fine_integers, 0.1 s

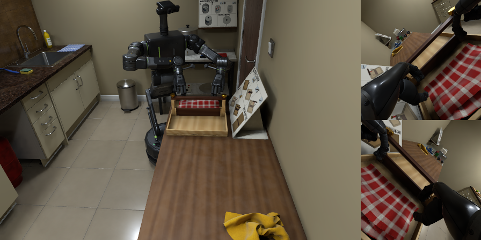R 513 -32 102, 14 -3 -99, 97 -20 14, 36, tips 15 21 124, 24 72 125, 6 72 125, -10 40 66, -21 39 59. L 598 159 103, 11 -8 -99, -78 61 -14, 36, tips 15 -21 124, 24 -72 125, 6 -72 125, -10 -41 66, -21 -39 59. Base. Camera 1888 -481 833, -81 25 -54, 32 95 -4
51272,-3192,10250,23441,19137,1331,3573,1490,2126,12437,2357,7195,12525,597,7202,12533,-984,4028,6579,-2148,3925,5949,59823,15946,10302,-13541,27564,-1886,3583,1475,-2146,12447,2370,-7246,12547,637,-7212,12525,-982,-4060,6562,-2141,-3882,5932,0,0,0

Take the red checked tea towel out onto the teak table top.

51271,-3143,10136,23443,19136,1332,3585,1503,2137,12429,2355,7248,12524,596,7255,12531,-988,4028,6562,-2161,3918,5952,59786,15920,10181,-13559,27568,-1890,3608,1489,-2116,12445,2367,-7263,12543,632,-7178,12526,-984,-4075,6537,-2103,-3892,5849,8,2,-3
